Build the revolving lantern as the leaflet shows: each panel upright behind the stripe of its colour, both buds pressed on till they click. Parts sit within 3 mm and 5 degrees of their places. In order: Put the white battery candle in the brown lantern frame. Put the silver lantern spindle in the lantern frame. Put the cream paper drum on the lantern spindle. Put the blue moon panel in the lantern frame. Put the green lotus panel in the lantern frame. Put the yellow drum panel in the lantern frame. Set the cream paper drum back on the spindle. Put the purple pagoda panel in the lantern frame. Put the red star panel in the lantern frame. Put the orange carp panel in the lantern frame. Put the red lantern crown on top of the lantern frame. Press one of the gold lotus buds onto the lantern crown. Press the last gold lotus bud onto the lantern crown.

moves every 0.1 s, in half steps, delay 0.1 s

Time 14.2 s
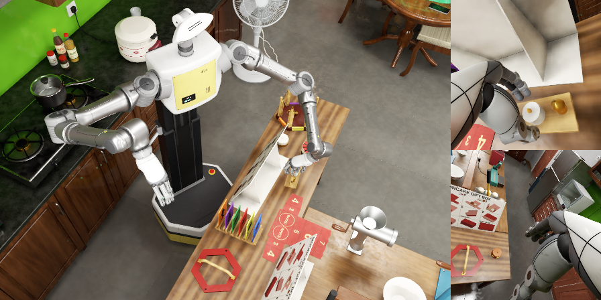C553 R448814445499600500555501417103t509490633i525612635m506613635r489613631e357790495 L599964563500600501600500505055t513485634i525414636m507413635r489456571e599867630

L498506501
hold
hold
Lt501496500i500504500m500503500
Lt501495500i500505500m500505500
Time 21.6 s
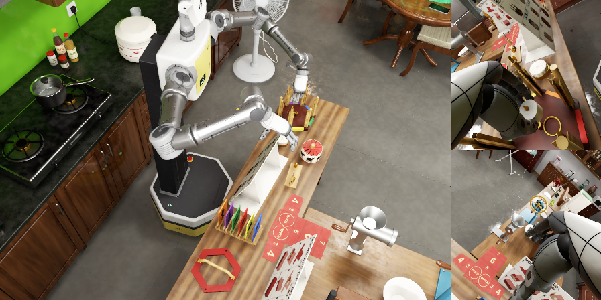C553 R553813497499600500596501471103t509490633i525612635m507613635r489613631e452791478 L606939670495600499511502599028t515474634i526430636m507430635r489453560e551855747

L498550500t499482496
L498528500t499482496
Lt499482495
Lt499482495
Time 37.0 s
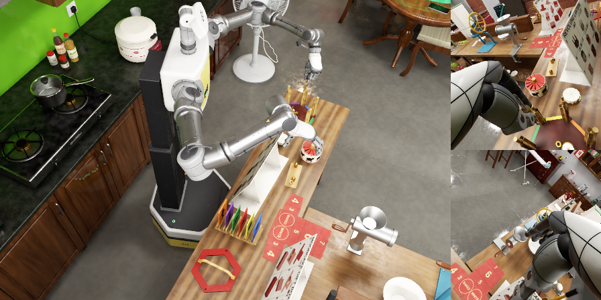C553 R576813491499600499599501487103t509490633i525612635m507613635r489613631e477790455 L616893664479598494471500596003t516464634i517439636m507451569r489454561e545837733

Lt499493498
Lt499493498
Lt499493498
Lt499493498
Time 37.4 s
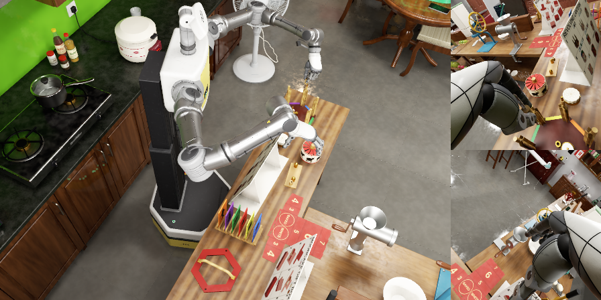C553 R576814490499600500599501487103t509490633i525612635m506613635r489613631e478790455 L616893664479598494471500596003t516464634i517439636m507451569r489454561e544837733

Lt499493498
Lt499493498
Lt499493498
Lt499493498
Lt499493498
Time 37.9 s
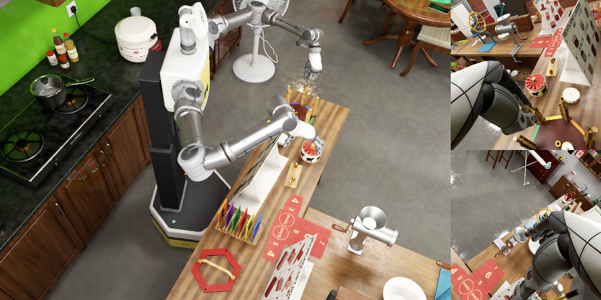C553 R576813491499600500599501487103t509490633i525612635m506613635r489613631e478790455 L616893664479598494471500596003t516464634i517439636m507451569r489454561e544837733

L492512503t499493498
L485538508498498500500t499493498
L480564511496498499500t499493498
L485584510496498499500t499493498
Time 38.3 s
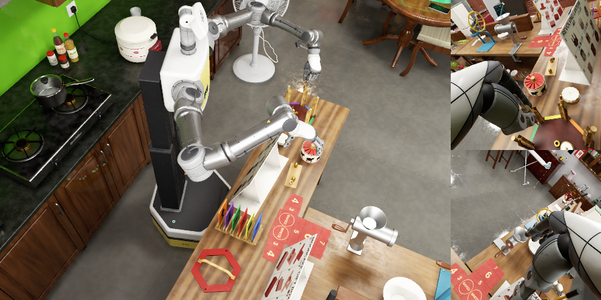C553 R576814490499600500599501487103t509490633i525612635m506613635r489613631e478790455 L614897664479598494471500596003t516464634i517439636m507451569r489454561e543839734

L491594505t499493498
L496598501t499492498i501508497
L496596501t500490497i502510496e503548474
L496594501t500489497i502512496m500500499r500499499e504546472
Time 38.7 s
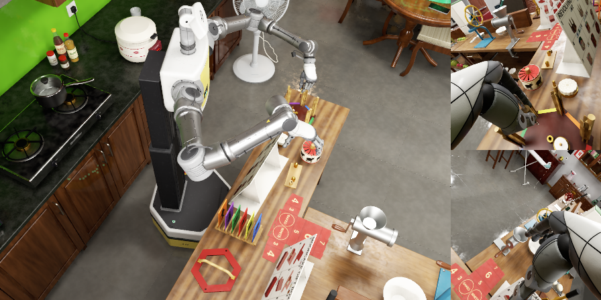C553 R575813491499600500599501487103t509490633i525612635m506613635r489613631e478790455 L613916665479597492470502595003t516464634i517439636m507451569r489454561e541849732

L495588503t500487496i502513495e504544470
L495578503t500485495i502514494e504542470
L497566504t500483495i502516494e506536471
L498554500t500483494i503515494
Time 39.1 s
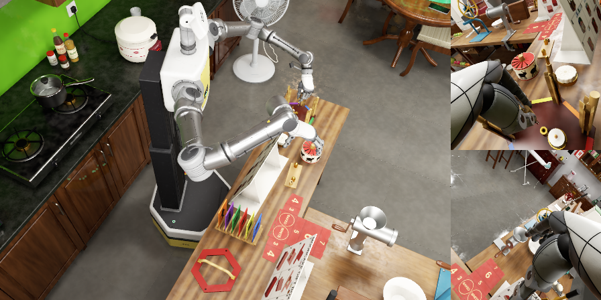C553 R576813491499600500599501487103t509490633i525612635m507613635r489613631e478790455 L612934666479597491470502595002t516464634i517440635m507451568r489453560e542858727

L500536500t500484494
L498516500t500484495i503516494
Lt499490497i501511496
Lt499494499i500506498
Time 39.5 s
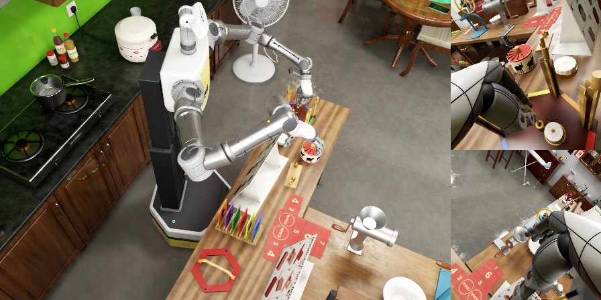C553 R576814490499600500599501487103t509490633i525612635m506613635r489613631e478790455 L612943666479597492470502595002t516463634i518440635m507451568r489453560e542862723

Lt499494498
L498500500500500498500t499493498m500500501
L496504497501500496500t499492498r500501501
L492508497501500496500t499492498
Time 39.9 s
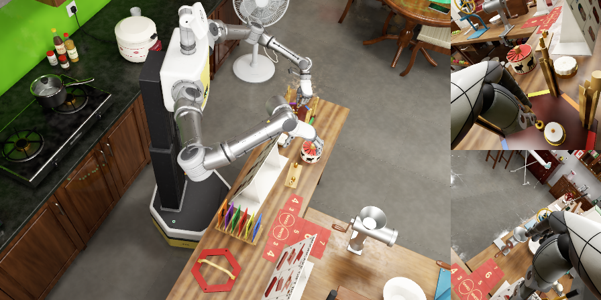C553 R575813491499600500599501487103t509490633i525612635m507613635r489613631e478790455 L612943666480598492470502595003t516465634i517439635m507451568r489453560e542862723

L492510499t499493498
L496510499t499493498
L498510500t499493498
L498510500t499493498
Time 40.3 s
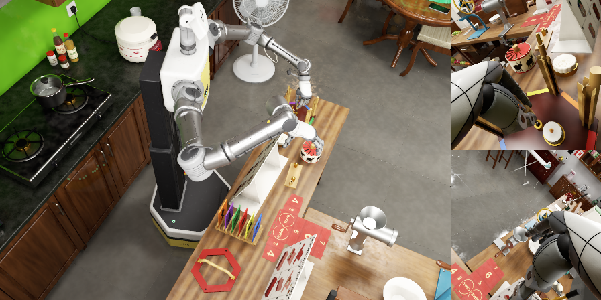C553 R575813491499600500599501487103t509490633i525612635m507613635r489613631e478790455 L612945665481598492470502595003t516464634i517439635m507451568r489454561e541863723

L498510502t499493498
L498510502t499493498
L498510502t499493498
L498510502t499493498
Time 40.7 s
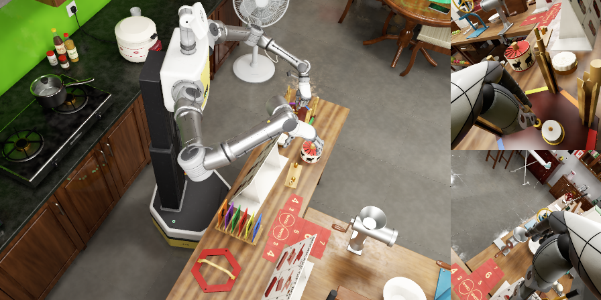C553 R576813490499600500599501487103t509490633i525612635m506613635r489613631e478790455 L612948665481598492470502595003t516464634i517439635m507451568r489454561e541865722

L498510502t499493498
L496510499t499493498
L496508499t499493498
L498504502t499493498
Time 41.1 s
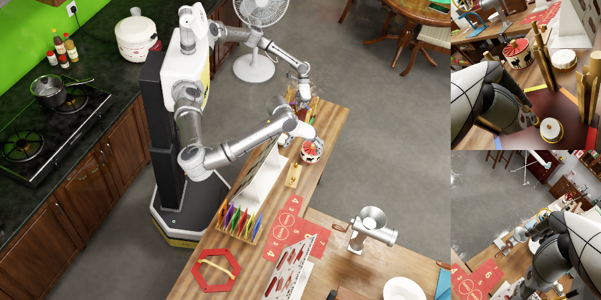C553 R576813491499600500599501487103t509490633i525612635m506613635r489613631e478790455 L612950665481598492470502595003t516464634i517439635m507451568r489454561e541866721

Lt499491497i501508497
Lt499490497i501510497r500499499
Lt499488496i502512496m500500499
Lt500490497i502510497
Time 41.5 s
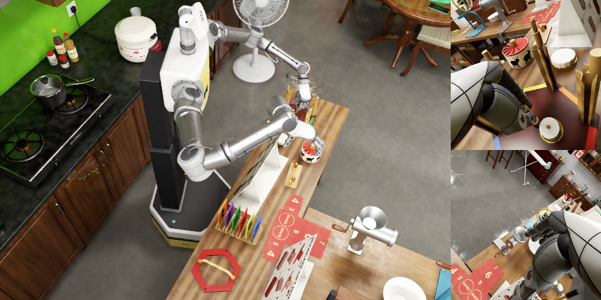C553 R575813490499600500599501487103t509490633i525612635m506613635r489613631e478790455 L612951665481598492470502595002t516463634i517440635m507451568r489454561e541866720

Lt500496499i501503499m500499500r500501500
Lt500501500i500499500m500500501r500501501
hold
Lt500501500i499499500
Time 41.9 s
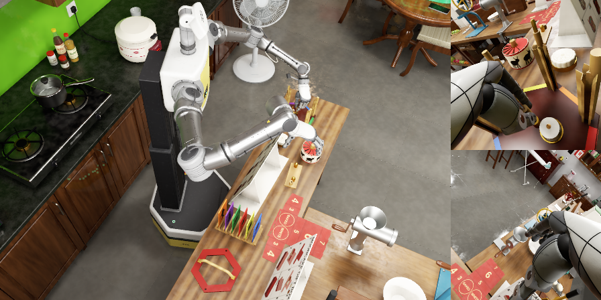C553 R575814490499600500599501487103t509490633i525612635m507613635r489613631e478790455 L612951665481598492470502595003t516464634i518439636m507451568r489454561e541866720

Lt500501500i499499500
Lt499503500i499497500
Lt499506500i499491499m500500502r500501502
Lt498509500i499488500m500501505r500501505
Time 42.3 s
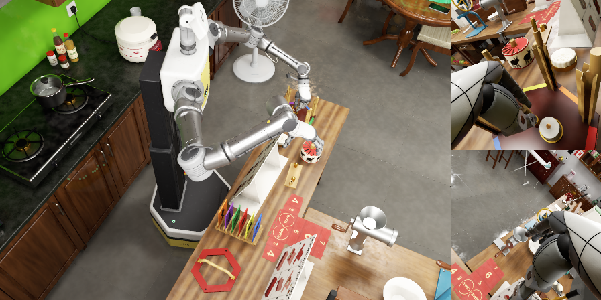C553 R576813490499600500599501487103t509490633i525612635m507613635r489613631e478790455 L612951665481598492470502595005t516466634i517437636m507451569r489454561e541866720

Lm500502507r500502507
Lt500503500m500501506r500501506
Lm500499504r500501504
L498496500m500500502r500500503
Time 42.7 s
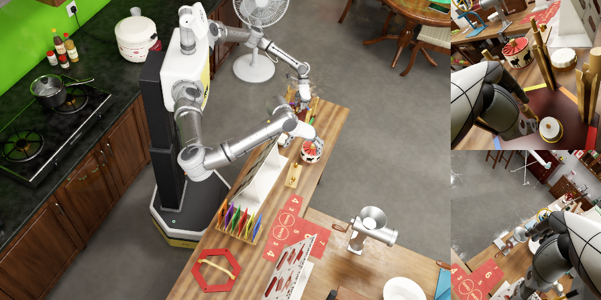C553 R575813490499600500599501487103t509490633i525612635m506613635r489613631e478790455 L612951665481598492470502595019t515474634i516426635m507453576r489456568e541866720

L498478500m499500502
L498454498m499500502r500500501
L500426500m500500502
L500406500e504450533
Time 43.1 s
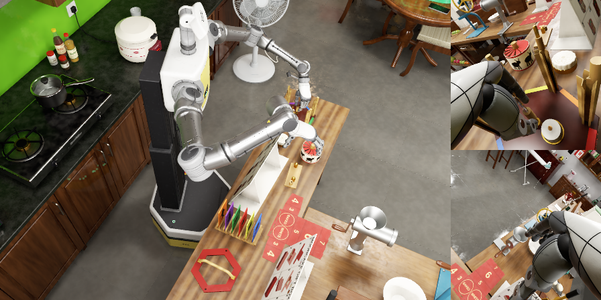C553 R576814490499600500599501487103t509490633i525612635m506613635r489613631e478790455 L612947665482598492470502595019t515474634i516425636m506453579r489456571e541864723

L498392500m500500501e505442535
L497390495500500500500e504444531
L501398476500498498500e510454515
L509414451500494498500
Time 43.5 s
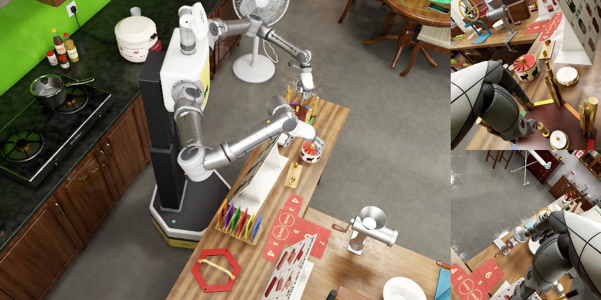C553 R575813491499600500599501487103t509490633i525612635m507613635r489613631e478791455 L612926665482598493470502595019t515474634i516425636m507453580r489456571e540853731

L514442423503492496500
L515472403505490495500
L517492391505488493500
L517502389503488490500
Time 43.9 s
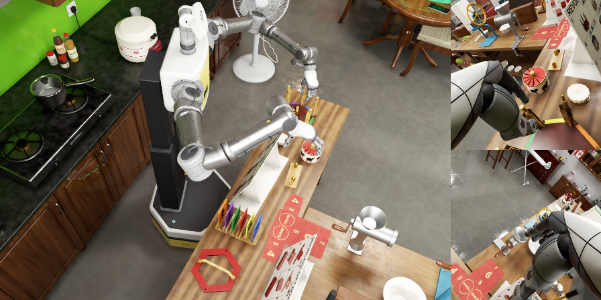C553 R575813491499600500599501487103t509490633i525612635m507613635r489613631e478790455 L615914650485599494465500594019t515474634i516425636m507453580r489456571e545849728

L517514389503488490500
L516524393503488490500
L516536397503488490500
L516544399503488490500
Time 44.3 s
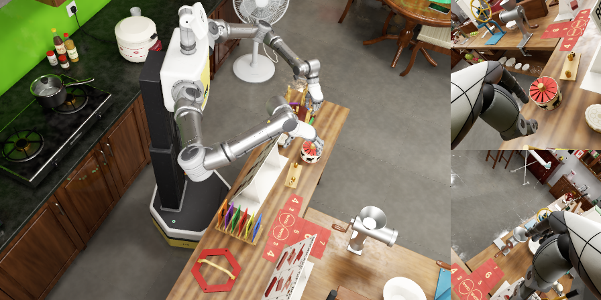C553 R576814490499600500599501487103t509490633i525612635m506613635r489613631e478790455 L619916628491600496457499590019t515474634i516425636m507453580r489456571e553855715

L515552401503488490500
L515554403503488490500
L512562415503490490500
L507572430503492492500
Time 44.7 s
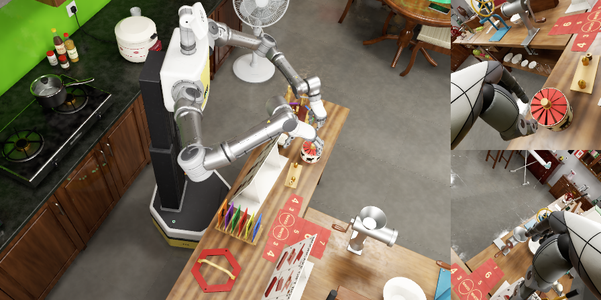C553 R576814490499600500599501487103t509490633i525612635m506613635r489613631e478790455 L624926607496600499449499586019t515474634i516425636m507453580r489456571e557865697

L503576460
L500570486501498496500
L498548502
L497520506
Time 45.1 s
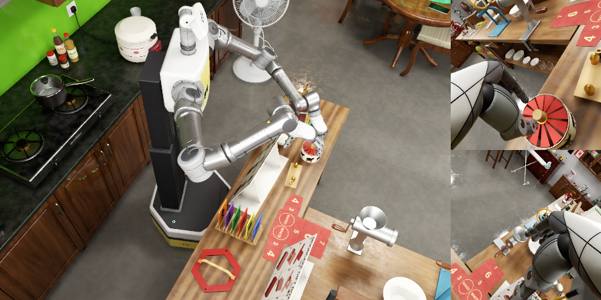C553 R575814490499600500599501487103t509490633i525612635m507613635r489613631e478790455 L625941597499600500446499584019t515474634i516425636m507453580r489456571e556873684

hold
L498498502500500498500
hold
hold
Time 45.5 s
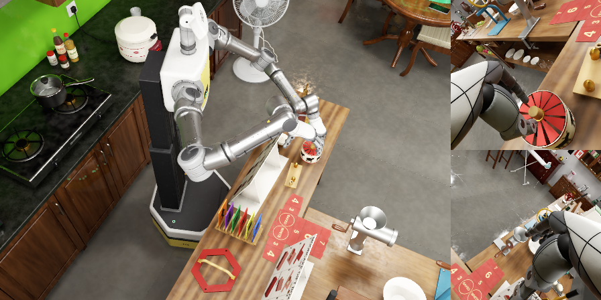C553 R575813490499600500599501487103t509490633i525612635m507613635r489613631e478790455 L625944597500600500446500584019t515474634i516425636m507453580r489456571e555875683

hold
hold
L497498504
L497498506
Le506492499
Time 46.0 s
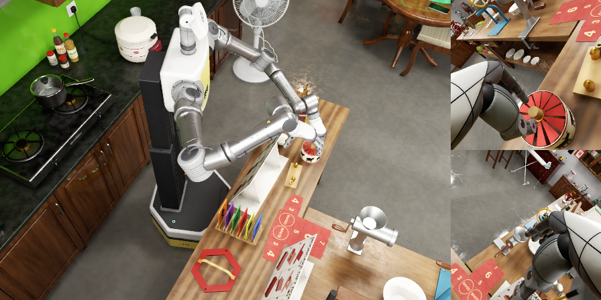C553 R575814490499600500599501487103t509490633i525612635m507613635r489613631e478790455 L625944597500600500446500584019t515474634i516425636m507453580r489456571e555875683

hold
L500498502
hold
Li500499501m500500501
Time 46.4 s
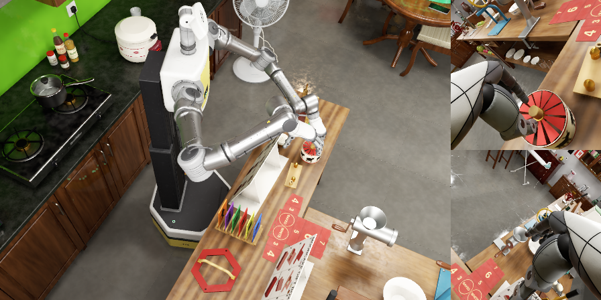C553 R575814490499600500599501487103t509490633i525612635m506613635r489613631e478790455 L625944597500600500446500584019t515474634i516425636m507453580r489456571e555874683

Lt499507502i501490502m499499511
Lt497520503i502478502m499490532
Lt495529500i505471499m498462549
Lt496527497i507476497m501440540
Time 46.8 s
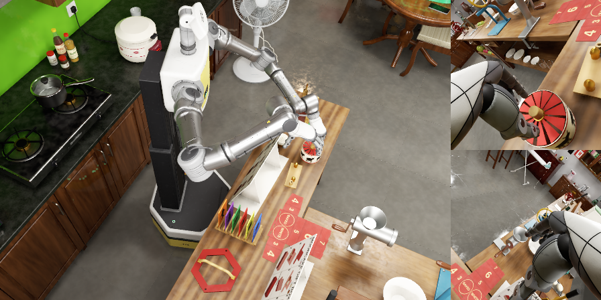C553 R575814490499600500599501487103t509490633i525612635m506613635r489613631e478790455 L625944597500600500446500584044t512488637i518407638m505449605r489456571e556874683

Li505485497m501448519
Li504494499m501471503
Li502498500m501490500
hold
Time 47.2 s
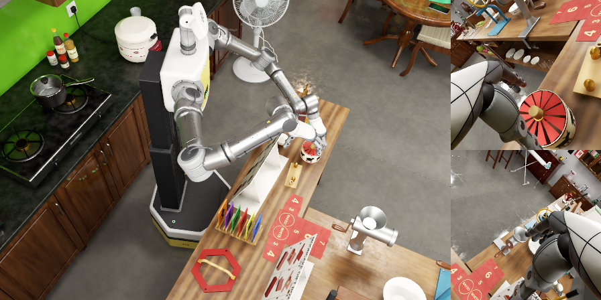C553 R575814490499600500599501487103t509490633i525612635m507613635r489613631e478790455 L625944597500600500446500584104t509509633i525388635m506389635r489456571e556874683

L498500502t501496501i500504501m500505500
L498504500t501492501i500506500m500509500
L498508498t502490501i500507500m500511500
L498510498t502490500i501507499m500511500
